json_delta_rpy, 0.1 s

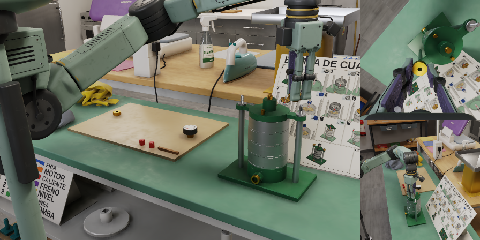R 589 -452 249, 0 0 -100, 68 73 0, 27. Base. Camera -210 -719 495, 75 55 -36, 58 -81 -4

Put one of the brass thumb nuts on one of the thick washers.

{"arm": {"position": {"x": 3.6, "y": -2.5, "z": -0.6}, "grip": 0.16}}
